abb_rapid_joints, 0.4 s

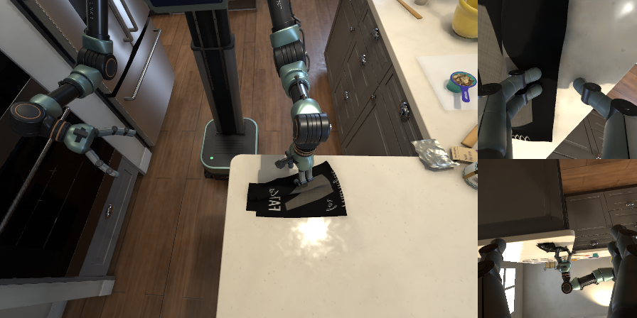R joints 27 19 81 66 -104 -164, 545 -202 1029, 1 72 -69, -100 6 5, 126, tips 0 -75 145, 12 74 147, -12 74 147. L joints 27 16 76 15 -103 22, 558 353 933, 2 -1 -100, -90 -44 -2, 39, tips 0 29 146, 12 -28 147, -12 -28 147. Torso joints 829. Camera 859 242 1586, -47 -11 -88, -6 99 -9
T_ROB_R: MoveAbsJ [26.6,19.4,81.1,66.2,-103.9,-164.2], vmax, fine, tool0;
T_ROB_R: g_MoveTo 126.1;
T_ROB_R: Set_thumb [0.0,-74.8,145.1];
T_ROB_R: Set_index [11.5,73.7,146.7];
T_ROB_R: Set_middle [-11.5,73.7,146.7];
T_ROB_L: MoveAbsJ [27.4,16.0,76.4,15.1,-102.9,22.3], vmax, fine, tool0;
T_ROB_L: g_MoveTo 39.4;
T_ROB_L: Set_thumb [0.0,28.8,145.6];
T_ROB_L: Set_index [11.5,-27.9,146.6];
T_ROB_L: Set_middle [-11.5,-27.6,146.7];
Set_torso [828.8];

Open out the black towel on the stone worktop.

T_ROB_R: Set_thumb [0.0,-75.6,145.0];
T_ROB_R: Set_index [11.5,73.6,146.8];
T_ROB_R: Set_middle [-11.5,73.6,146.8];
T_ROB_L: MoveAbsJ [27.6,16.1,76.1,15.1,-102.9,22.3], vmax, fine, tool0;
T_ROB_L: g_MoveTo 30.6;
T_ROB_L: Set_thumb [0.0,23.8,145.6];
T_ROB_L: Set_index [11.5,-22.8,146.5];
T_ROB_L: Set_middle [-11.5,-22.7,146.6];
